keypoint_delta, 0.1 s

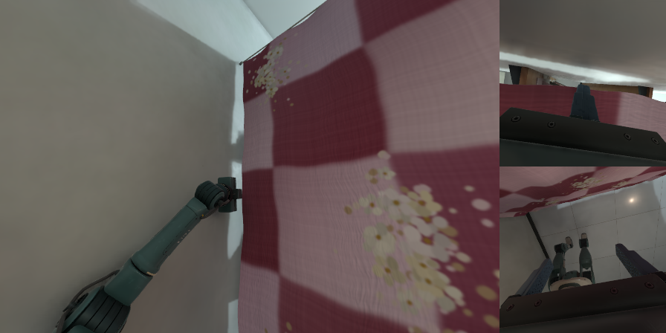R 370 221 47, 0 100 0, 73 0 -68, 110. L -45 -92 648, 29 -15 94, -4 -99 -14, 0. Base. Head 43 -17. Camera 1480, 0 -30 95, 100 0 0

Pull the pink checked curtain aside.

L501500505
